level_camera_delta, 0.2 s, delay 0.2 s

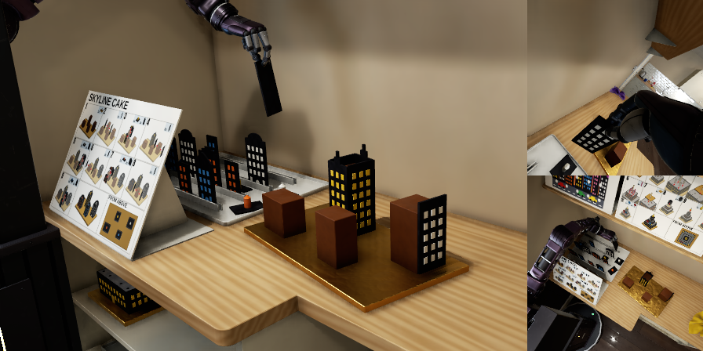R -16 172 1356, 25 96 -9, 76 -26 -59, 0, tips 13 33 105, 20 45 106, 5 46 105, -8 34 50, -18 34 45. Base. Camera 486, -2 31 95, 100 8 0

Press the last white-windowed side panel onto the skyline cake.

R498499502500500500499t501508498i500496499m500497499r500500501l501499501 B495500494
